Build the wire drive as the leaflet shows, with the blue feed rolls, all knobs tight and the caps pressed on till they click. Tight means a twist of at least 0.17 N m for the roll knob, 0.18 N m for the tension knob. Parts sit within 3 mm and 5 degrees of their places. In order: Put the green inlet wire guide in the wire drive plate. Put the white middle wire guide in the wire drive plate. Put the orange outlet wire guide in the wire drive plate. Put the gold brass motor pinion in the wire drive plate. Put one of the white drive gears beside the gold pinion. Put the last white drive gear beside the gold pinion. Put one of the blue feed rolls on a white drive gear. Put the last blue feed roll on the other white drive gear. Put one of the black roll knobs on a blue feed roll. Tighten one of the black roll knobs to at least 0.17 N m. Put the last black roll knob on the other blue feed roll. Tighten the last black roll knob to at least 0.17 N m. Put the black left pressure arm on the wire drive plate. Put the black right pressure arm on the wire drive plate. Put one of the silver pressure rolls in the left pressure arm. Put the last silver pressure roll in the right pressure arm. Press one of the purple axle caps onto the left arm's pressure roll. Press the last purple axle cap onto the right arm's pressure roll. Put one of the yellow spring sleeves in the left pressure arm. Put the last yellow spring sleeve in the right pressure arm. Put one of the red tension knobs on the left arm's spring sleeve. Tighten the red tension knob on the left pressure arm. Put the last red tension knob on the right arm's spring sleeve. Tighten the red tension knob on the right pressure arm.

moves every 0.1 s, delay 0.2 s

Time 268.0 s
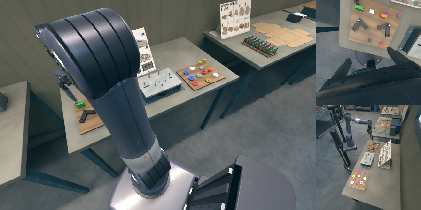C552 R423608351500600500548500588110e480529293 E439552

hold
B501497496
B502488486
R501500501 B503477472
B504465458
B505456447
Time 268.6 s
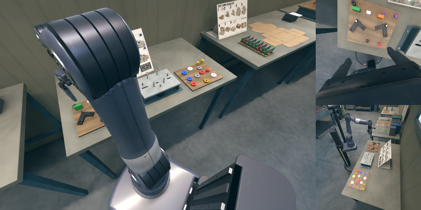C552 R426608356500600500550500587110e482529297 E439552

B505448437
B505444431
B506440427
B506440427
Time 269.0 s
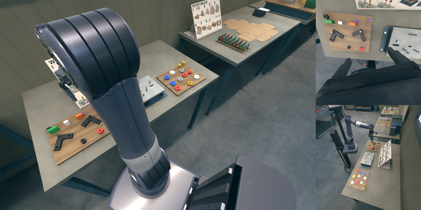C552 R429608364500600500554500584110e483528302 E439552

B505441429
B505445433
B505452441
B505460451
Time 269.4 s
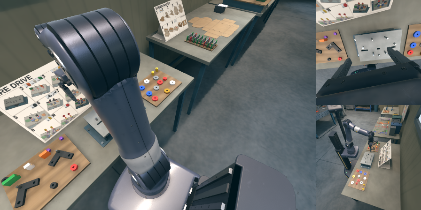C552 R429606358500600500553500585110e483527296 E439552

B504470463
B502482477
B501493491
hold
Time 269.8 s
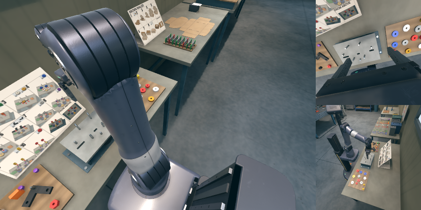C552 R421611352500600499550501586110e476531292 E439552

hold
hold
hold
E503500
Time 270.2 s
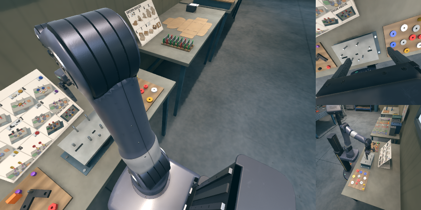C552 R419611350500600500549500587110e476531291 E439552

E520498
E549494
E584490
E612486
E629485
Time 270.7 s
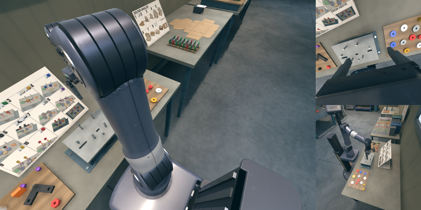C552 R423605357500600500553500585110e477525296 E446551

E630485
E614486
E585490
E550494
